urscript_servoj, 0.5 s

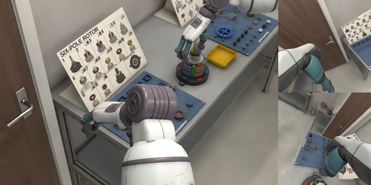R joints 132 72 -104 108 115 -58 -36, 658 -320 212, 0 -1 -100, 42 91 -1, 56, tips 21 20 153, 33 96 154, 9 96 155. L joints 122 75 -58 122 -96 95 -135, 586 357 436, 0 0 -100, -100 0 0, 119, tips 21 14 152, 30 -130 154, 6 -130 154. Torso joints 450. Camera 219 851 1242, 36 -60 -72, -86 -51 0
servoj([2.3115, 1.2572, -1.8236, 1.8791, 2.0109, -1.0168, -0.6308]) # right
rq_move(136) # right
set_thumb([0.021, 0.020, 0.153]) # right
set_index([0.033, 0.096, 0.154]) # right
set_middle([0.009, 0.096, 0.155]) # right
servoj([2.1224, 1.3006, -1.0153, 2.1332, -1.6781, 1.6640, -2.3538]) # left
rq_move(0) # left
set_thumb([0.021, 0.014, 0.152]) # left
set_index([0.030, -0.130, 0.154]) # left
set_middle([0.006, -0.130, 0.154]) # left
set_torso([0.450])

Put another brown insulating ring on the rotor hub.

servoj([2.2439, 1.1106, -1.8833, 1.9998, 1.9471, -0.8495, -0.5867]) # right
rq_move(130) # right
set_thumb([0.021, 0.018, 0.153]) # right
set_index([0.033, 0.098, 0.154]) # right
set_middle([0.009, 0.097, 0.155]) # right
servoj([2.1363, 1.2972, -1.0134, 2.1297, -1.6737, 1.6713, -2.3540]) # left
set_torso([0.446])
